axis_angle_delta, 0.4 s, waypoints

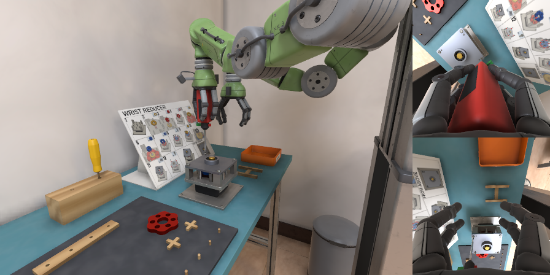R 377 -203 193, 0 1 -100, -100 1 0, 69, tips 18 -43 147, 18 43 147, -18 43 147, -18 -43 147. L 414 -51 235, -1 1 -100, 78 -63 -1, 21, tips 20 19 145, 18 -18 146, -18 -15 145, -18 17 146. Base. Camera 47 582 350, 48 -84 -25, -87 -50 -2

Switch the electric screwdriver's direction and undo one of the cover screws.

right position: -0.1 0.0 0.0; gripper: 7.0; thumb: 0.0 0.0 0.0; index: 0.0 0.1 0.0; middle: 0.0 0.1 0.0; ring: 0.0 -0.1 0.0
left position: -1.7 0.0 1.6; rotation: -0.76 -0.64 0.08 0.2; gripper: 0.6; thumb: -0.1 -3.0 -1.6; index: 0.0 4.4 -2.8; middle: 0.0 4.1 -2.9; ring: 0.0 -4.3 -2.9
base: 0.0 0.0 0.0
